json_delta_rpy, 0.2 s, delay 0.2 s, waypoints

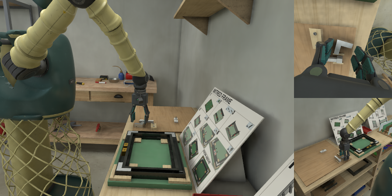R 641 -87 912, 0 0 -100, -100 8 0, 64. Camera 814 -1078 1294, -13 96 -25, 99 14 3

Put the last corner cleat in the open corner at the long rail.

{"arm": {"position": {"x": 0.3, "y": -0.9, "z": -9.9}, "rotation": {"roll": 0.0, "pitch": -0.1, "yaw": 0.0}}}
